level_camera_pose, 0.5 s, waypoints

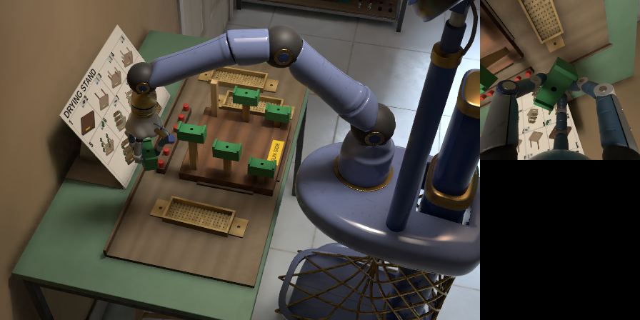R -248 1197 1124, -10 99 -1, -94 -10 -34, 31, tips 0 -32 147, 14 13 143, -15 13 143. Base. Camera 1420, 0 74 68, 100 0 0
R438799531490599499406490466031t500500500i500500500m500500500 B500500500

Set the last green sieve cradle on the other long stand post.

R450792558493600497420493440016t500517494i495492496m505493497
